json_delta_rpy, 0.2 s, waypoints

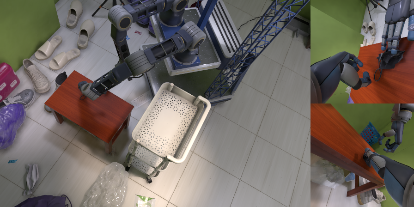R 645 116 341, 22 12 -97, 90 35 25, 18, tips 46 87 62, 22 121 81, 4 115 98, -15 120 84. L 792 155 421, 17 2 -99, -15 99 0, 10, tips 14 -23 91, 14 -56 91, 5 -36 62, -8 -34 55. Camera 794 878 1842, -25 -35 -90, -95 28 16

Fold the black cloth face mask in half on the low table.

{"right": {"position": {"x": 8.4, "y": 1.8, "z": 8.0}, "rotation": {"roll": 0.0, "pitch": 0.4, "yaw": 0.0}, "grip": 0.27, "thumb": {"thumb_x": 0.1, "thumb_y": 0.0, "thumb_z": 0.0}, "index": {"index_x": 0.1, "index_y": -0.1, "index_z": 0.1}, "middle": {"middle_x": -1.0, "middle_y": 9.0, "middle_z": -8.0}, "ring": {"ring_x": 0.1, "ring_y": 1.4, "ring_z": -2.3}}, "left": {"position": {"x": -0.1, "y": 0.1, "z": 0.0}, "thumb": {"thumb_x": 0.0, "thumb_y": 0.1, "thumb_z": -0.1}, "index": {"index_x": -0.2, "index_y": 0.1, "index_z": -0.1}, "middle": {"middle_x": 0.0, "middle_y": -0.1, "middle_z": 0.2}, "ring": {"ring_x": 0.0, "ring_y": 0.1, "ring_z": 0.0}}}
